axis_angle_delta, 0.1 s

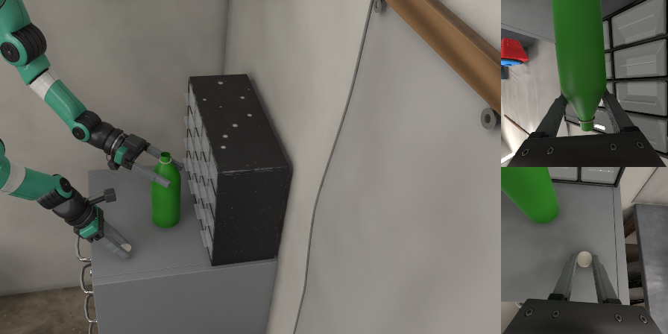R 211 -177 866, 57 -8 -82, -15 -99 0, 29. L 349 -103 1013, 73 -63 -27, 66 75 0, 60. Base. Camera 82 -1142 1916, 32 71 -63, 93 -35 9

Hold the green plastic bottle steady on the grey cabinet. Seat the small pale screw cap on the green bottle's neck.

right position: 0.0 0.0 0.0; gripper: 0.0
left position: 0.0 0.0 0.0; rotation: 0.99 0.15 -0.06 0.1; gripper: 5.0
